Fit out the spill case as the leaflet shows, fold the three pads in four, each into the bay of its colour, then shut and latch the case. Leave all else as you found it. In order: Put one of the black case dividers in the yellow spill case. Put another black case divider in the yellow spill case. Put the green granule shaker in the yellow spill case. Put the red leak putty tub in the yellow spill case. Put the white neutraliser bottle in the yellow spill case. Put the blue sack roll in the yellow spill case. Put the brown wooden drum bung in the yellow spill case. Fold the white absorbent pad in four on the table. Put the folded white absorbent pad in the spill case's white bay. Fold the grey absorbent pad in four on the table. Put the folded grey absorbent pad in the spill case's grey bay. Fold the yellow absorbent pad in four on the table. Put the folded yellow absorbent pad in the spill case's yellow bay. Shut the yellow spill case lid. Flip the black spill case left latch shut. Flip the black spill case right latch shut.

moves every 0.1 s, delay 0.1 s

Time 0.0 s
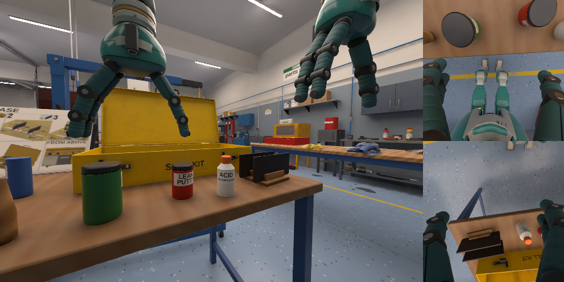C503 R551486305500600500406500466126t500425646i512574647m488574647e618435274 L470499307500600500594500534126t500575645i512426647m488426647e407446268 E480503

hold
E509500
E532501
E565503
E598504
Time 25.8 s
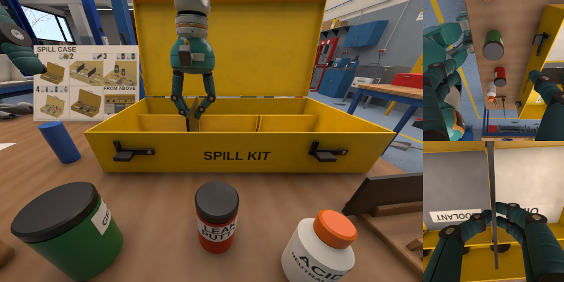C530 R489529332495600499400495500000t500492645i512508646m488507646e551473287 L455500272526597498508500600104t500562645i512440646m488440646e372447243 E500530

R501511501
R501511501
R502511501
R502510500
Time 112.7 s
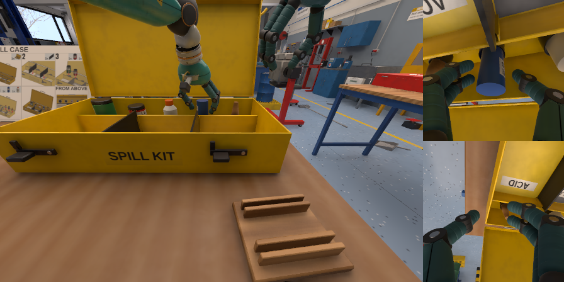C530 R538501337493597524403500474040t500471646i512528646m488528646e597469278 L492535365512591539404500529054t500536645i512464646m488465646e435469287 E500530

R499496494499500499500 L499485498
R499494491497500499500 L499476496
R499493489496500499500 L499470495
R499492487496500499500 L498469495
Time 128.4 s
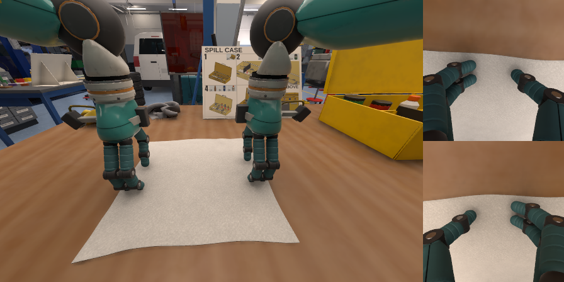C530 R522551310500600500507500400049t500466646i512532646m488532646e590481280 L463551305500600500492500600050t500534645i512468646m488467646e398471275 E500530

Rt500505500m500495501 Lt500495500m500504500
Rt500505500i500495500m500495500 Lt500495500i500504500m500504500
Rt500505500i500495500m500494500 L500502501t500495500m500504500
Rt500505500i500495500m500494500 Lt500495500i500504501m500504501
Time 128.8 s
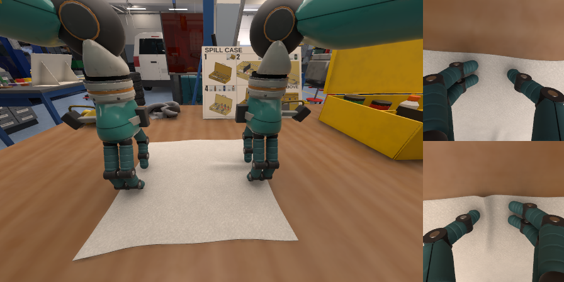C530 R522551310500600500507500400039t500472646i512529646m488528647e590481280 L463551305500600500492500600040t500528645i512471646m488471646e398471275 E500530

Rt500505500i500495500m500494500 Lt500495500i500504501m500504501
Rt500505500i500495500m500495500 Lt500495500m500504500
Rt500505500i500496500m500495500 Lt500495500i500505500m500505500
Rt500505500i500496500m500495500 Lt500495500i500505500m500505500
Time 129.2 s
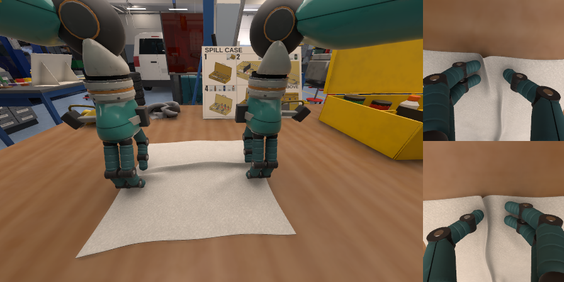C530 R522551310500600500507500400028t500478646i512523646m488523647e590481280 L463551304500600500492500600031t500522645i512474646m488474647e398471275 E500530

Rt500505500i500496500m500495500 Lt500495500m500505500
Rt500505500i500496500m500495500 Lt500495500i500504500m500505500
Rt500505500i500496501m500495500 Lt500495500i500504500m500505500
Rt500505500i500496501m500495500 Lt500495500i500504500m500504500
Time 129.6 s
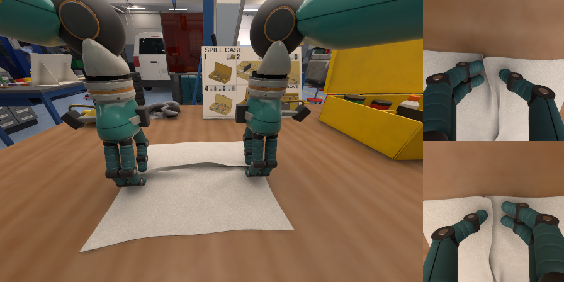C530 R522551310500600500507500400018t500483645i512519646m488517647e590481280 L463551305499600500492500600020t500516645i512479646m488479646e398471275 E500530

Rt500505500i500496500m500495500 Lt500495500i500504500m500504500
Rt500505500i500495500m500495500 Lt500495500m500504500
Rt500505500i500496500m500495500 Lt500495500i500504501m500504501
Rt500505500i500496500m500495500 Lt500495500m500504501
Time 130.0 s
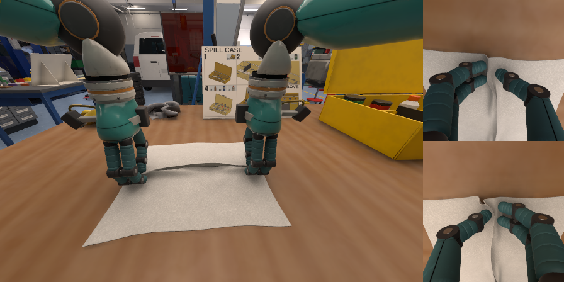C530 R522551310500600500507500400007t500489645i512514646m488512647e590481280 L463551305500600500492500600011t500511646i512482646m488483646e398471275 E500530

Rt500505500i500496500m500495500 Lt500495500i500504500m500505500
Rt500501500i500496501m500495500 Lt500494500i500506500m500506500
Ri500496501m500494500 Lt500494499m500507499
Ri500495500m500494499 Lt500499499i500506499m500502499
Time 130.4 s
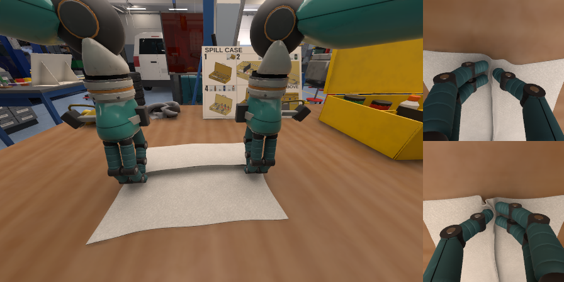C530 R522550310500600501507501400002t500491646i512510647m488509647e590481280 L463551305500600500492500600005t500507647i512485647m488486648e398471275 E500530

Ri500494499m500493499 Lt500499499i500507499
Rt500501499i500494499m500499499 Lt500495498i500504499m500504499
Ri500494500 Lt500491497i500505498m500507498
Ri500494500 Lt500489495i500506497m500509497
